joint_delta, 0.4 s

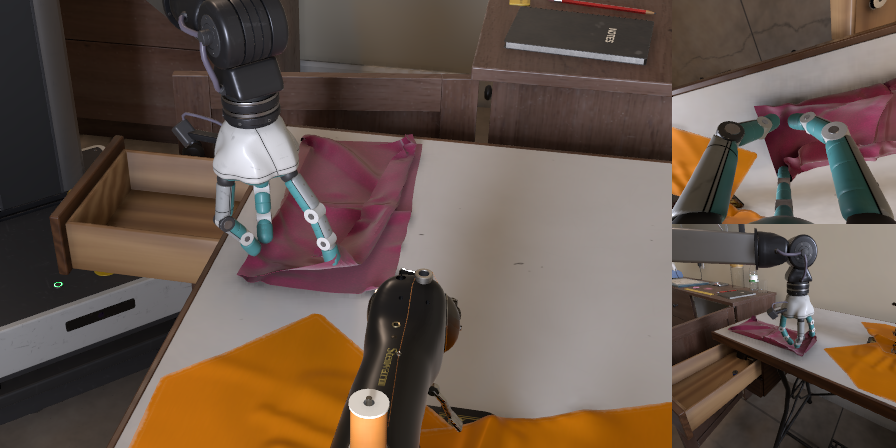R joints 2 254 254 2 -87 -93, 1009 -31 799, 5 3 -100, 0 100 3, 58, tips 0 -14 147, 13 7 147, -71 41 147. Torso joints 565. Camera 1883 -502 1458, -71 46 -54, 54 84 0

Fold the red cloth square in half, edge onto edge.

R500500500500500500501t500500500i500500500m501500500 T513
